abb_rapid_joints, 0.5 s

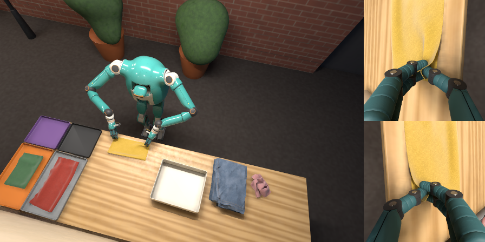R joints 40 52 -50 112 -145 53 -121, 505 -139 828, 58 34 -74, 79 0 61, 0, tips 0 -4 146, 12 0 146, -12 5 147. L joints 47 57 -60 112 -146 48 -113, 503 145 829, 58 -34 -74, -79 0 -62, 0, tips 0 4 145, 12 -2 146, -12 -5 147. Torso joints 486. Base. Camera 1102 514 2483, -48 -6 -87, -23 97 5
T_ROB_R: MoveAbsJ [40.4,52.0,-50.1,111.6,-145.1,53.4,-120.8], vmax, fine, tool0;
T_ROB_R: g_MoveTo 0.0;
T_ROB_R: Set_thumb [0.0,-3.6,145.9];
T_ROB_R: Set_index [11.5,-0.2,145.6];
T_ROB_R: Set_middle [-11.5,5.2,147.2];
T_ROB_L: MoveAbsJ [46.8,57.2,-59.7,112.4,-146.0,48.2,-112.6], vmax, fine, tool0;
T_ROB_L: g_MoveTo 0.0;
T_ROB_L: Set_thumb [0.0,4.4,145.3];
T_ROB_L: Set_index [11.5,-2.2,146.3];
T_ROB_L: Set_middle [-11.5,-4.7,147.4];
Set_torso [486.1];
Set_base [0.0,0.0,0.0];

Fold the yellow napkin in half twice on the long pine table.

T_ROB_R: MoveAbsJ [41.7,52.1,-49.9,110.6,-143.5,53.3,-121.5], vmax, fine, tool0;
T_ROB_R: Set_thumb [0.0,-8.6,142.9];
T_ROB_R: Set_index [11.5,9.8,145.6];
T_ROB_R: Set_middle [-11.5,10.2,145.2];
T_ROB_L: MoveAbsJ [48.1,57.2,-59.7,111.4,-144.4,48.1,-113.4], vmax, fine, tool0;
T_ROB_L: Set_thumb [0.0,9.4,143.3];
T_ROB_L: Set_index [11.5,-10.2,145.3];
T_ROB_L: Set_middle [-11.5,-9.7,145.4];
Set_base [0.1,0.0,0.0];
